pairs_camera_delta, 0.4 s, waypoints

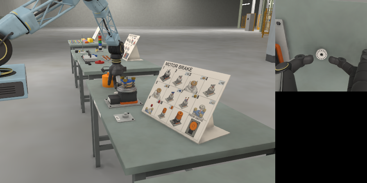R -137 -13 1615, 0 96 28, -30 -27 92, 43, tips 0 -34 158, 30 125 157, 0 32 160, -30 125 157. Base. Camera 472, 0 -96 -28

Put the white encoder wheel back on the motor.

position x=-1 y=+16 z=+6 rotation rx=+0.0 ry=+0.1 rz=+0.0 thumb thumb_x=+0 thumb_y=+0 thumb_z=+0 index index_x=+0 index_y=+0 index_z=+0 middle middle_x=+0 middle_y=+0 middle_z=+0 ring ring_x=+0 ring_y=+0 ring_z=+0 | base forward=+0 left=+0 turn_left=+0.0
